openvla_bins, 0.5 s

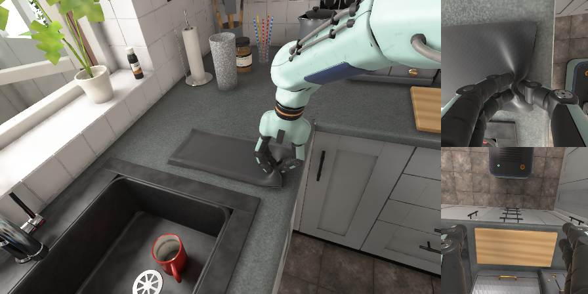R 717 -165 324, 13 73 67, -91 -19 38, 152, tips 0 -92 177, 15 90 178, -15 90 178. L 148 47 665, 0 70 72, 91 30 -30, 4, tips 0 16 178, 15 -10 180, -15 -11 179. Camera 1449, -13 -73 -67

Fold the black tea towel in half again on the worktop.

128 128 128 128 128 128 255 128 128 128 128 128 128 128 128 128 126 117 118 128 128 128 0 128 111 120 128 137 122 128 141 122
